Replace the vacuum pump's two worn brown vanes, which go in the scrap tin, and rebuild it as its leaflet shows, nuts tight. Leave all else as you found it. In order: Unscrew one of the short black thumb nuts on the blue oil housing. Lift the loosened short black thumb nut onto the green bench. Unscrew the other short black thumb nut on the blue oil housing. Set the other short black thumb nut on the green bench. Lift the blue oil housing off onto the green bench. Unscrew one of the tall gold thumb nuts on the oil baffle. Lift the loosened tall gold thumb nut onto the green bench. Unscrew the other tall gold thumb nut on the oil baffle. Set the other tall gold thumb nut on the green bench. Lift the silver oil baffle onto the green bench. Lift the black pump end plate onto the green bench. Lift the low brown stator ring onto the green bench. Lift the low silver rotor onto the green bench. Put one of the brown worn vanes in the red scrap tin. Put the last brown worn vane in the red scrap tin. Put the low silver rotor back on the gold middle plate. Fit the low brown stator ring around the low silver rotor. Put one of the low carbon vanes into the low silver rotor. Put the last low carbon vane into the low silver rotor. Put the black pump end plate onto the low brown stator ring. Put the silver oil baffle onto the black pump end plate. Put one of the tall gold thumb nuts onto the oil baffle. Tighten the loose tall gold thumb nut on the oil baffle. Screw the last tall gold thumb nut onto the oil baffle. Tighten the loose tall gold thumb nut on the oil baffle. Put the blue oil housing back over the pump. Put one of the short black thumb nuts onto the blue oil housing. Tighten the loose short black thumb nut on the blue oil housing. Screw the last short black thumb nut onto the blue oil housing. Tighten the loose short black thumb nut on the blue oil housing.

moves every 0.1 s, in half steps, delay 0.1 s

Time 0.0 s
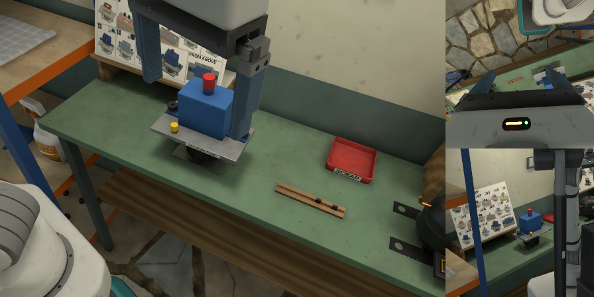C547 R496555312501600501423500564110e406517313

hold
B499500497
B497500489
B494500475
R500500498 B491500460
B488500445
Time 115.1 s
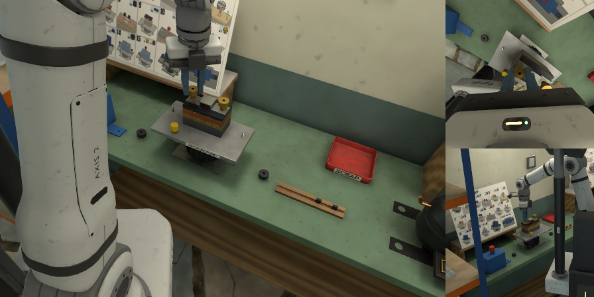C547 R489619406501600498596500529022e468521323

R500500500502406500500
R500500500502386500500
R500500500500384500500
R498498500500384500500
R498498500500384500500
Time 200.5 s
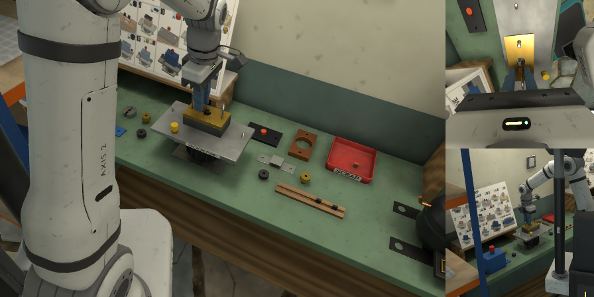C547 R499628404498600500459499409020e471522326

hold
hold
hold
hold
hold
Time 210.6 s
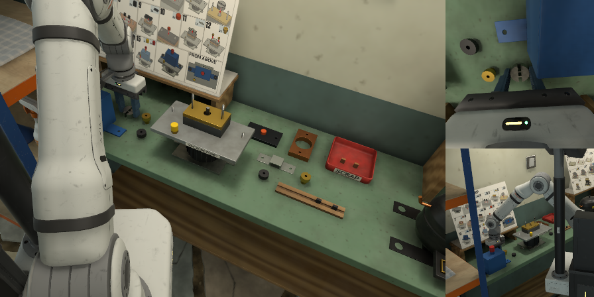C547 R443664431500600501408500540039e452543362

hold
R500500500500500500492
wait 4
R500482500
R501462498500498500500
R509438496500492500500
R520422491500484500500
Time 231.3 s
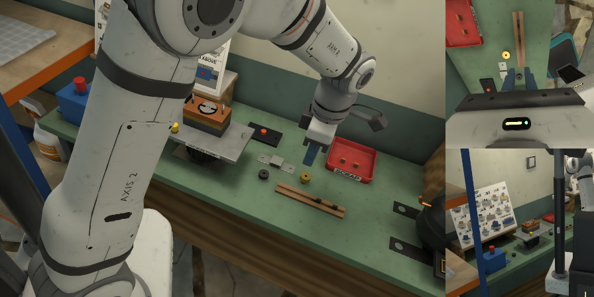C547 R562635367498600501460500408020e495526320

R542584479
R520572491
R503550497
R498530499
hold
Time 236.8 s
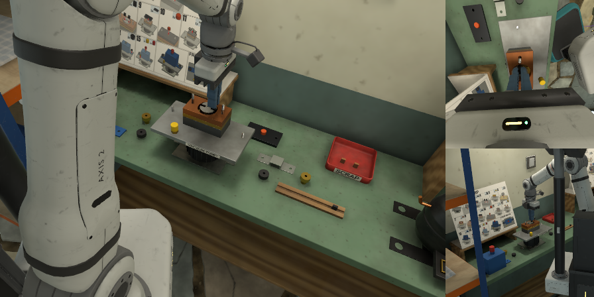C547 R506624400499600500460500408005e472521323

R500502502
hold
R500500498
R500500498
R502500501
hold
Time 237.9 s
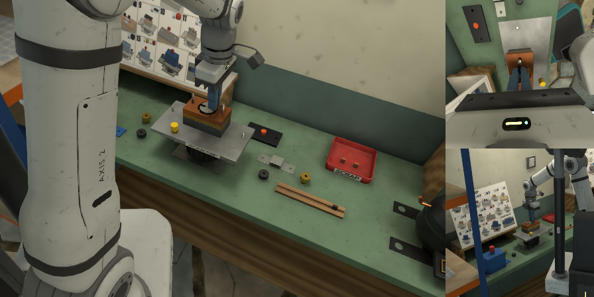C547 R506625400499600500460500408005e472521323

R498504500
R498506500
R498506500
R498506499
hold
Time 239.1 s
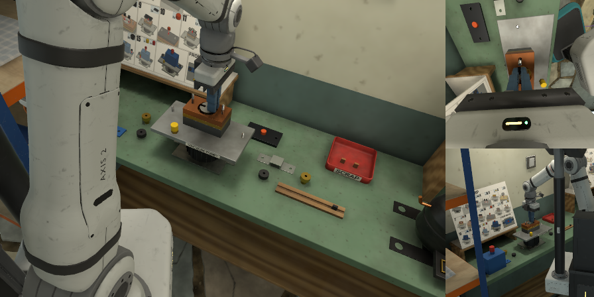C547 R506627400499600500460500408010e472521324

hold
hold
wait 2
R500482500
R504462499
R513446493
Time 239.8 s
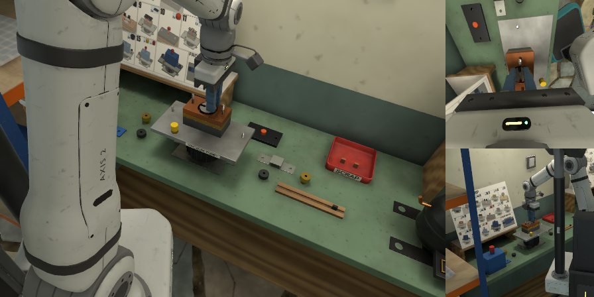C547 R506624400499600500460500408017e472521323

R527440483500500500504
R552448470
R574464458
R594488447
R604508438498500500500
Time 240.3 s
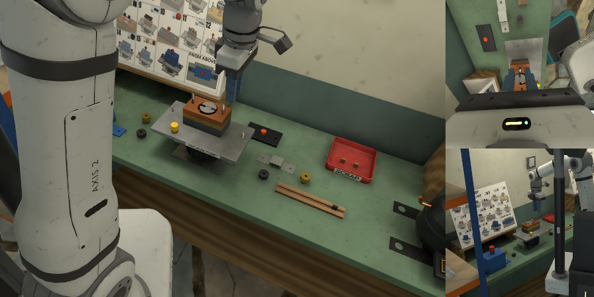C547 R519612393498600501460500408021e472520317

R605524436
R604534438
R604544438500500498503
R603550436
R602556437
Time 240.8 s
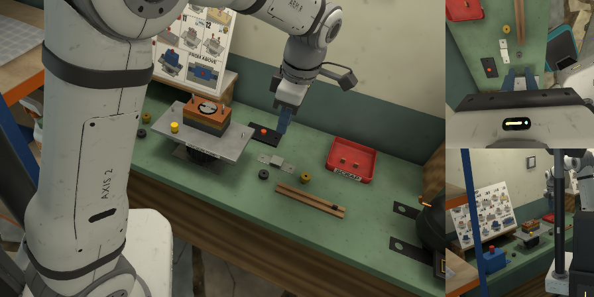C547 R547620376498600500460499408024e482521316

R596562440500500498496
R591566446
R587572453
R584580458
R577584462
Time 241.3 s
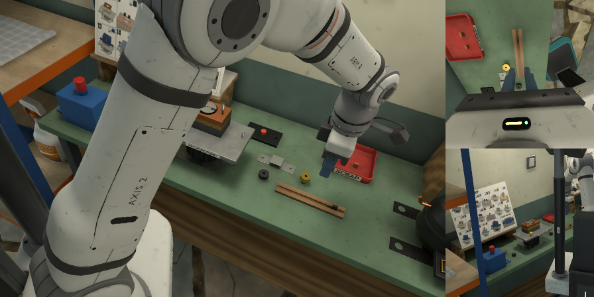C547 R571637362498600500460499408020e499527319

R557578471
R535568483
R515548494
R504532499
R499516502
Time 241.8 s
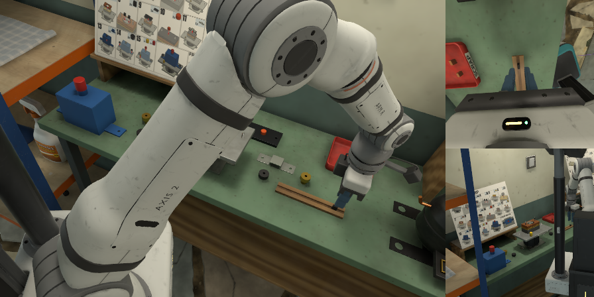C547 R582654356498600500460499408020e513536322

R499508502
R499502502
hold
hold
hold
R500514502
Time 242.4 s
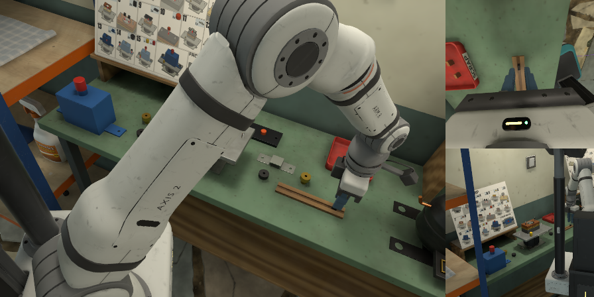C547 R582656357499600500460499408020e514537323

R500528502
R500528500
R498520500500498500500
hold
R498504500
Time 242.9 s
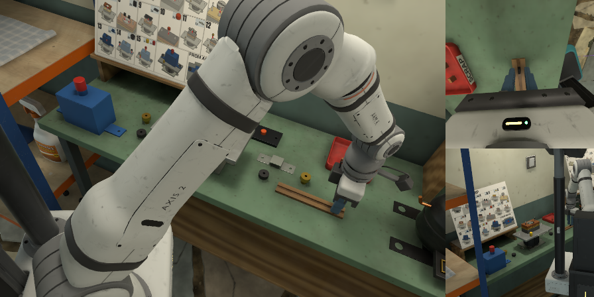C547 R582661357499600500460500408020e517539324

hold
R498500500500500500480
hold
hold
hold
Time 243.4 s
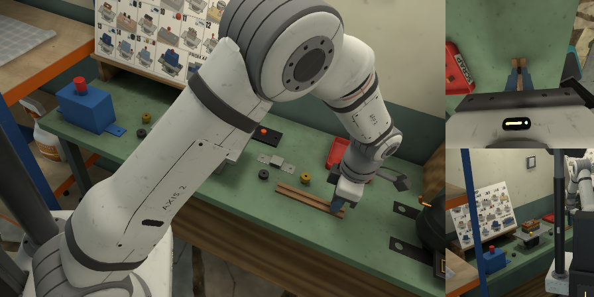C547 R581661357499600500461500408006e517539324

hold
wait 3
R500484500
R497464503
R484444510
R466432519
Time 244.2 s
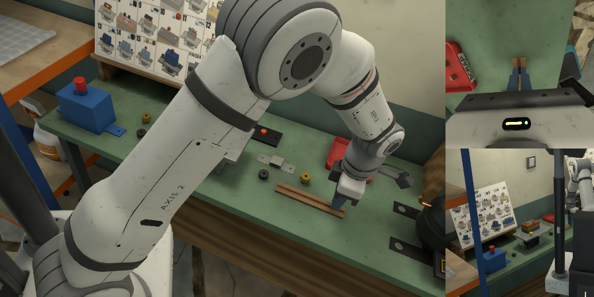C547 R581658358499600500461500408005e515538323

R446424530
R427422539
R415426547
R410434550
R406438553500502502500
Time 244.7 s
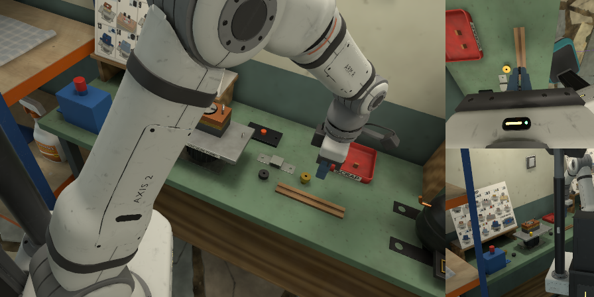C547 R566639366499600500461500408005e498528321

R404440551
R404444553
R402450554
R399454557
R397456557
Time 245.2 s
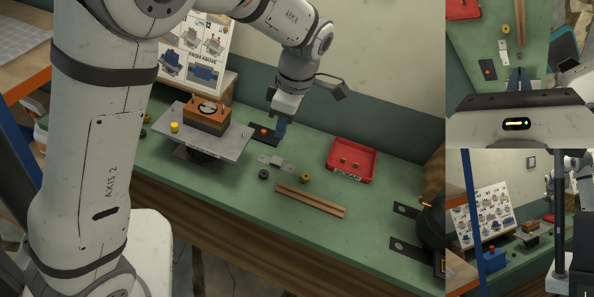C547 R541624380499600500460500408005e481521318

R399460559
R400466561
R402476560
R407486557
R421502547
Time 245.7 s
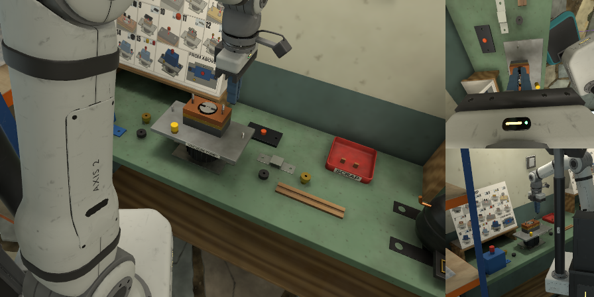C547 R514614395499600500460500408005e472520317

R439518536
R462536522
R480544509
R492536502
R496522501
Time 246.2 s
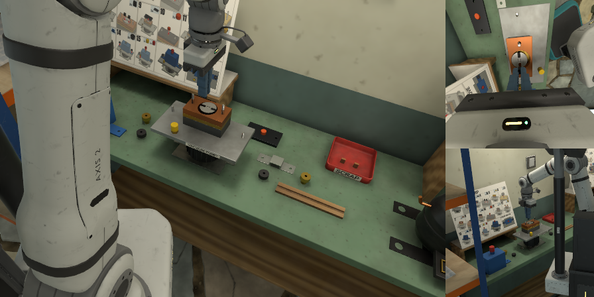C547 R500619403499600500460499408005e470521322

R498510500
R499504502
R500502502
R500502500
hold
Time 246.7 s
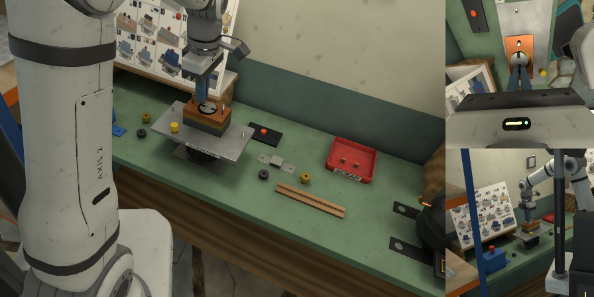C547 R499623404498600500460499408005e470521324

hold
hold
R500502500
R502504500
R502506500
R500508500
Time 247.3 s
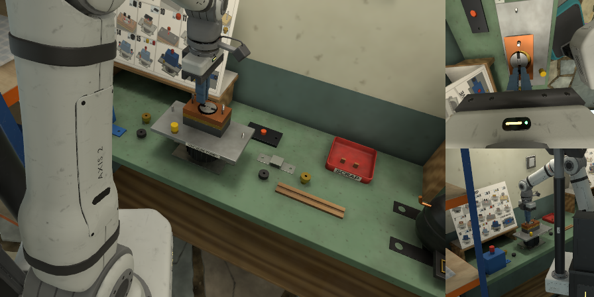C547 R499623403498600500460500408005e470521324

R500506500
hold
hold
R499502496
R498502499
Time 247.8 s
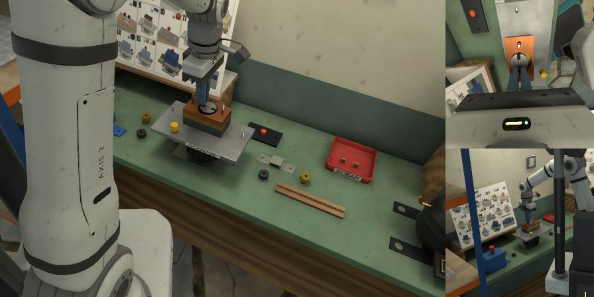C547 R500625403498600500460500408005e470521324

R500500502
hold
R500500498
R497500497
R500500500
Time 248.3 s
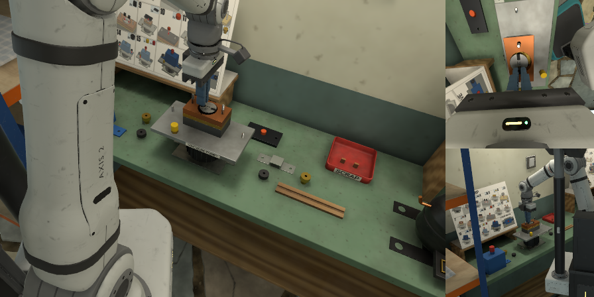C547 R499625403498600500460500408005e470521324

R502502501
R502504500
R502506500
R502506500
R502506500
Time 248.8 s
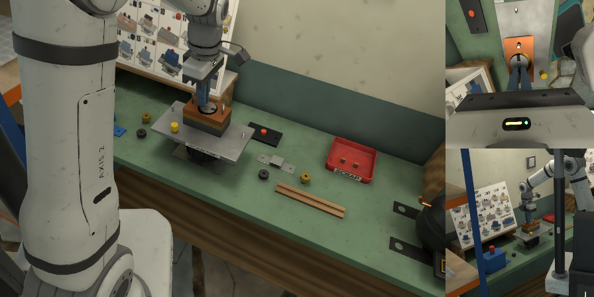C547 R500626403498600500460500408005e470522325

R500504500
R500504500
hold
hold
hold
R500500500500502500514
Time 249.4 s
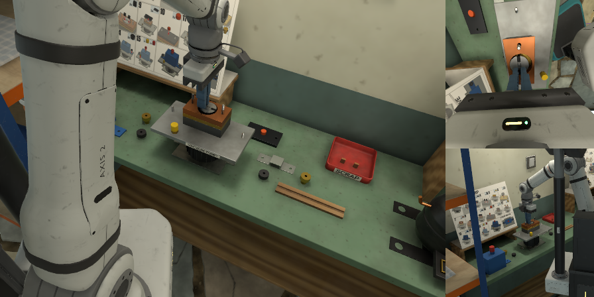C547 R500627403498600500460500408005e471522325

R500500500500502500512
hold
hold
hold
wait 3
R500482502
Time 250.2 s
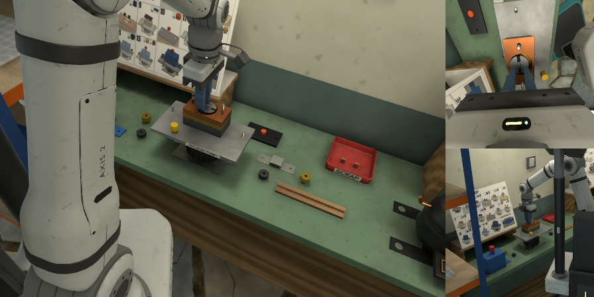C547 R500627403498600500459500409017e471522325

R506466507500500500514
R524454512
R546452519500500500529
R572462525
R592478530500500500525
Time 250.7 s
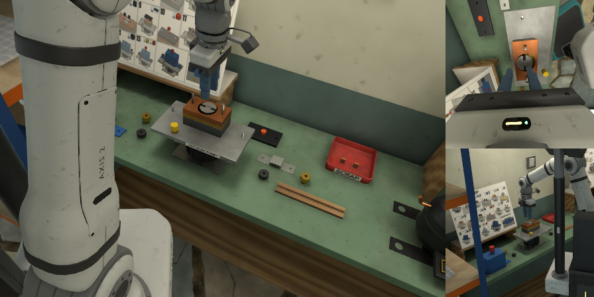C547 R505618406498600500459500409035e472522325

R605502533
R608522534500500500519
R602546536
R591570534
R573594529
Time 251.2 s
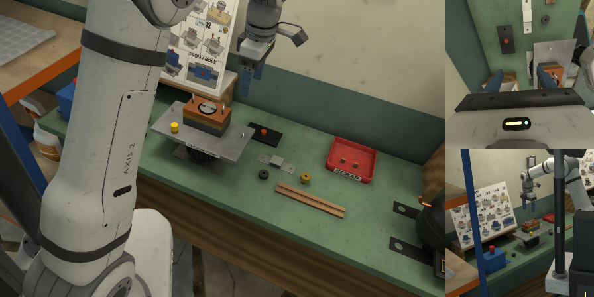C547 R531620414498600500459499409072e485530338

R557608522
R535612514
R516608504
R502590501
R499568502
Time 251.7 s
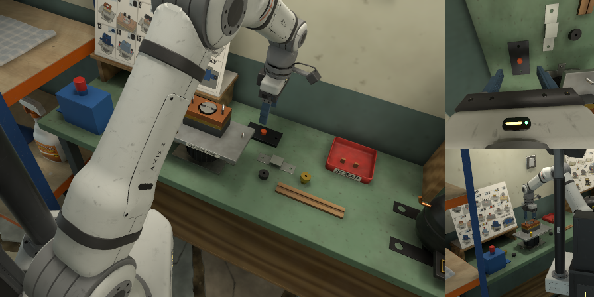C547 R544647419498600500459499409072e497542350

R499546502
R498526500
R500512500
hold
R500502498
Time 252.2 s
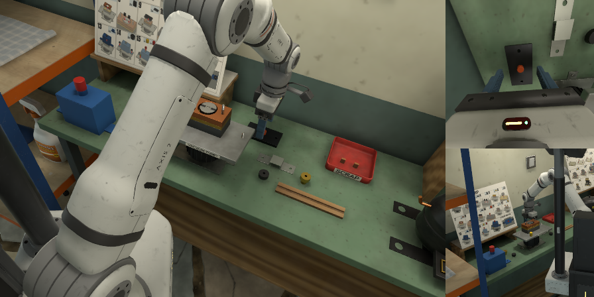C547 R544659420498600500459499409072e499546354

hold
hold
hold
R500512498
R500526498500498500500
